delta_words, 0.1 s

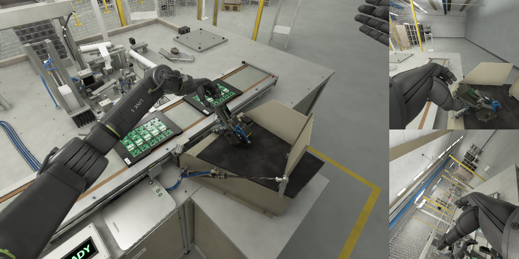R 281 92 348, -88 -15 46, 44 12 89, 81, tips 13 -10 103, 18 89 104, 3 89 105, -11 90 102, -24 88 86. L 67 407 512, 65 72 -24, -44 11 -89, 47, tips 13 -9 104, 18 -69 105, 3 -69 105, -11 -69 102, -23 -71 92. Camera 559, 0 73 69, 100 0 0

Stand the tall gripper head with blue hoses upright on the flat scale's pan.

R right 0 tipaway 0 L right 21 down 28 near 8 tipaway 0 open 1t500499500i500501500m500501500r500500500l500500500
